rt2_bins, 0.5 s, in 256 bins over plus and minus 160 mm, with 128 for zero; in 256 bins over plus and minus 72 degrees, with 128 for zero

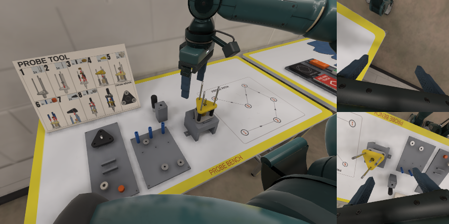R 412 -267 1076, 0 0 -100, -52 85 0, 90. L 278 361 967, 0 0 -100, -29 96 0, 110. Base. Head -26 46. Camera 102 -35 1350, 63 -30 -72, -43 -90 0

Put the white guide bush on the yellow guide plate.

0 115 204 128 128 128 119 139 128 128 128 128 128 128 0 128 128 128 128 128
